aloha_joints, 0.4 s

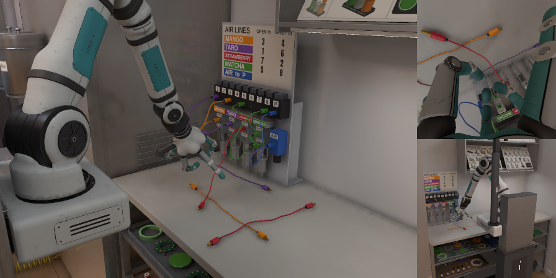R joints -28 26 127 34 -11 -24, 564 235 134, 56 18 -81, 78 21 59, 27, tips 0 -22 133, 113 -36 129, 13 18 132, -13 17 132, -113 -36 129. Torso joints 764. Base. Camera -85 -710 594, 55 77 -32, 81 -58 0
[-0.481, 0.454, 2.216, 0.600, -0.185, -0.419, 0.17, 0.000, -0.022, 0.133, 0.113, -0.036, 0.129, 0.013, 0.018, 0.132, -0.013, 0.017, 0.132, -0.113, -0.036, 0.129, 0.764, 0.000, 0.000, 0.000]

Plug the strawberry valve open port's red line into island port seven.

[-0.444, 0.462, 2.192, 0.738, -0.067, -0.897, 0.18, 0.000, -0.022, 0.133, 0.113, -0.037, 0.129, 0.013, 0.018, 0.133, -0.013, 0.018, 0.133, -0.113, -0.037, 0.129, 0.764, 0.000, 0.000, 0.000]
